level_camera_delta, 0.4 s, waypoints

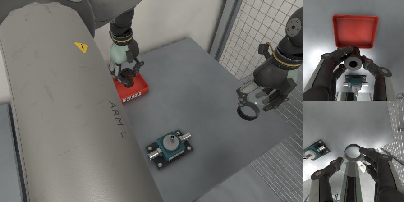R 296 432 325, 0 100 0, 99 0 11, 52, tips 0 -35 144, 23 23 146, 0 35 146, -23 26 146. L -78 492 479, 0 100 0, 89 0 45, 31, tips 0 25 145, 23 -12 146, 0 -24 147, -23 -10 146. Base. Camera 625, 1 80 60, 100 -1 0

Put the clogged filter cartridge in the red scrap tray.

R500500500500500500485t500533489i500483495m500481496r500481493 L475522537500500501485t500479492i500512495m500512497r500510496 B500500500
